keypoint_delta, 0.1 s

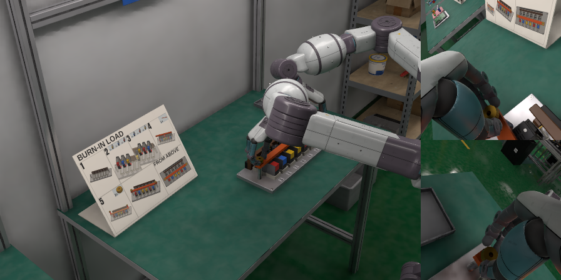R 366 1063 1796, -1 100 -1, 98 0 -19, 22, tips 21 35 154, 34 78 154, 9 77 155. L 142 1066 1540, 0 100 0, 78 0 63, 18, tips 22 -38 153, 34 -75 154, 9 -78 154. Base. Camera 1176, -2 54 84, 100 3 0

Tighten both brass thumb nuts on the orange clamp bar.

R501500500504500499495500500t500501499i500500500m500499500 L500501500489499490513499509t498489497i499504499m500507498 B500500500
